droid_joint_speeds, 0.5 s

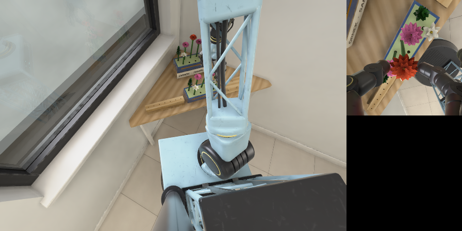R joints -24 25 -44 120 24 45 110, 583 -116 1034, -2 -1 -100, -82 -58 2, 46, tips 0 -36 176, 30 95 176, 0 34 178, -30 98 176. Torso joints 538. Camera 1 193 1667, 42 -7 -90, -16 -99 0

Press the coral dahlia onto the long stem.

[0.03, 0.04, 0.03, 0.01, 0.04, -0.04, -0.04, 0.79, 0.000, 0.000, 0.000, 0.000, 0.000, 0.000, 0.000, 0.000, 0.000, 0.000, 0.000, 0.000, 0.000]
